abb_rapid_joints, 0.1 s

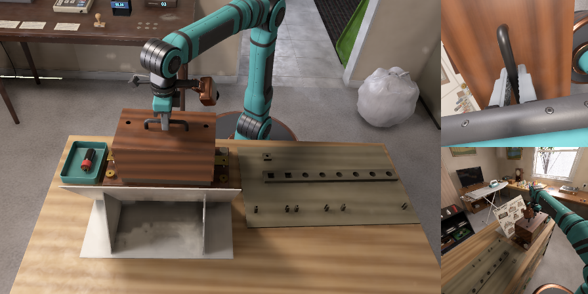R joints 41 1 85 0 93 -125, 515 -401 205, 0 0 -100, -99 12 0, 12. Camera 1329 -367 954, -68 11 -72, 11 99 5
MoveAbsJ [41.5,1.1,85.5,0.1,93.1,-124.8], vmax, fine, tool0;
g_MoveTo 12.5;

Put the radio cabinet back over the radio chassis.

MoveAbsJ [41.4,0.9,87.5,0.2,91.4,-124.7], vmax, fine, tool0;
g_MoveTo 0.0;
